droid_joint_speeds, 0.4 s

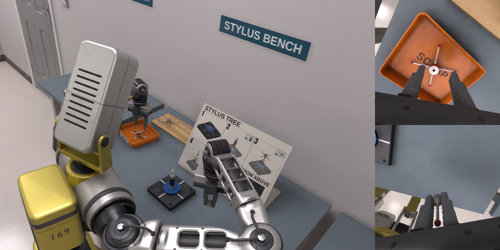R joints 103 46 -87 119 -76 96 -146, 363 -150 187, 0 0 -100, 65 -76 0, 15. L joints 78 72 -80 76 -93 88 35, 448 501 68, 0 0 -100, 52 -85 0, 45. Torso joints 406. Base. Camera -114 -633 927, 50 66 -56, 82 -56 7

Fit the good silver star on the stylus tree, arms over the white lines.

[0.01, 0.00, 0.01, -0.01, 0.01, 0.01, 0.00, 1.00, 0.25, -0.29, -0.19, -0.23, -0.28, -0.20, 0.42, 0.59, -0.005, 0.000, 0.000, 0.000]
